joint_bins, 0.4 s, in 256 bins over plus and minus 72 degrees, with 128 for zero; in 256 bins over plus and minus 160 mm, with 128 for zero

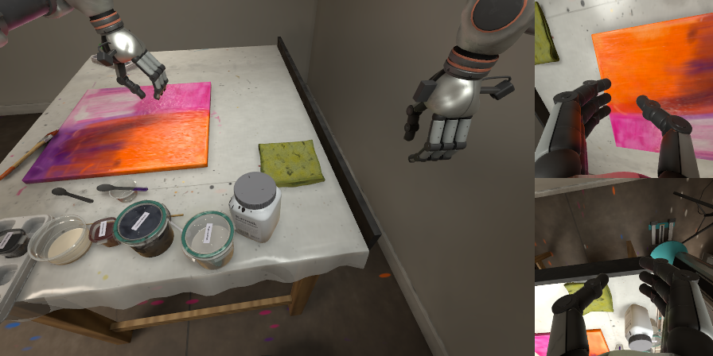R joints 119 55 -109 101 -73 92 37, 499 -297 203, 0 0 -100, -99 -10 0, 44, tips 0 -32 145, 23 30 146, 0 30 146, -23 30 146. L joints 107 30 -118 36 -54 91 90, 721 327 192, -1 -21 -98, 5 98 -21, 37, tips 0 28 145, 23 -27 147, 0 -27 147, -23 -27 147. Torso joints 649. Base. Camera 128 1 516, 66 1 -75, 1 -100 0

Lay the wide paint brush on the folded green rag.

128 128 128 128 128 128 128 89 128 128 128 128 128 128 128 128 128 128 128 128 128 128 128 128 128 128 128 255 128 159 127 128 78 115 128 95 126 128 78 115 128 128 128 128
